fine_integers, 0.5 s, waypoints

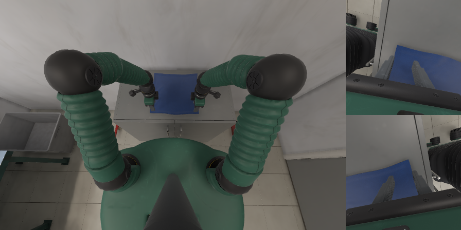R 431 -130 869, -1 0 -100, -100 3 1, 46. L 432 133 868, 0 0 -100, 100 3 0, 46. Base. Head 1 69. Camera 90 2 1592, 36 1 -93, 3 -100 0
43094,-13007,86852,21848,-22525,-69,4607,43156,13279,86797,-21844,-22542,68,4607,0,0,0,261,12000

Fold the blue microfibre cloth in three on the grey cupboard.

43209,-13002,86518,22186,-22220,-35,4607,43152,13175,86551,-22272,-22194,-18,4607,18,0,0,260,12000
